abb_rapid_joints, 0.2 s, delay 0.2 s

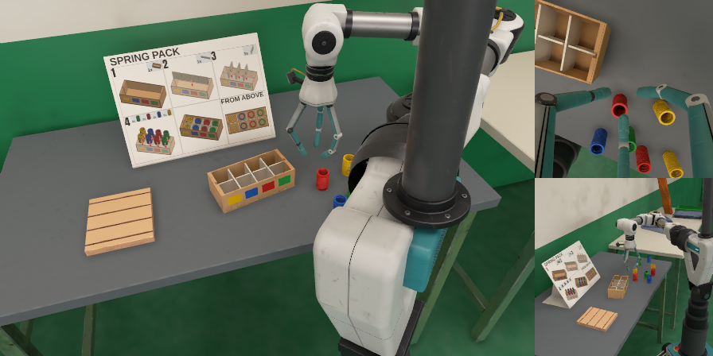R joints 83 99 -71 130 -85 94 -16, 311 -379 98, 1 0 -100, -68 -73 -1, 42, tips 0 -27 199, 24 14 200, -23 14 199. Torso joints 279. Base. Camera -19 341 713, 41 -62 -67, -85 -52 -3
MoveAbsJ [83.4,99.0,-71.2,129.8,-84.7,93.7,-15.7], vmax, fine, tool0;
g_MoveTo 41.6;
Set_thumb [0.0,-27.2,199.4];
Set_index [23.6,13.6,199.6];
Set_middle [-23.5,13.5,199.5];
Set_torso [279.5];
Set_base [0.0,0.0,0.0];

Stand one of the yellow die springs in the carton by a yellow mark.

MoveAbsJ [86.1,115.6,-78.6,130.5,-85.3,89.5,-21.8], vmax, fine, tool0;
g_MoveTo 42.0;
Set_thumb [0.0,-27.6,198.8];
Set_index [24.0,14.0,199.1];
Set_middle [-23.3,14.2,199.0];
Set_torso [281.4];
Set_base [-0.1,0.0,0.0];
